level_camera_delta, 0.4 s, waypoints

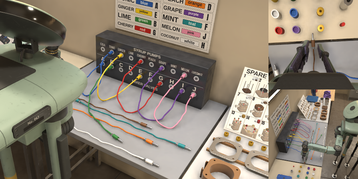R -409 845 1489, -18 98 13, 58 0 82, 28. Base. Camera 923, 2 52 85, 100 -4 0

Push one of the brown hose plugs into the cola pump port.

R508555494500497500500
